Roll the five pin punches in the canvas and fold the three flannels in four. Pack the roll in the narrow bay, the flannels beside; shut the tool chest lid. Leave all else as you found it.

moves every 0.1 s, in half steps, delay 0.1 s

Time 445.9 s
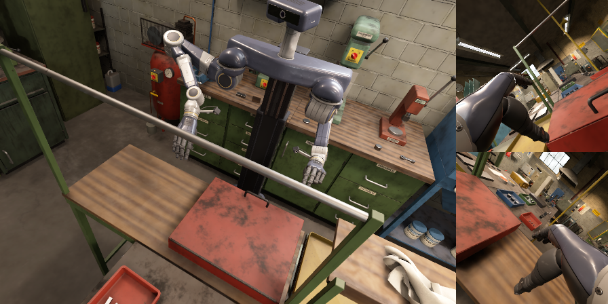C541 R485672433496594466489466407096t515487623i521604625m504606625r487607622l472604602e454605540 L603674402462553424524585547096t515513623i523394624m506394625r490460566l479461559e654645520

done
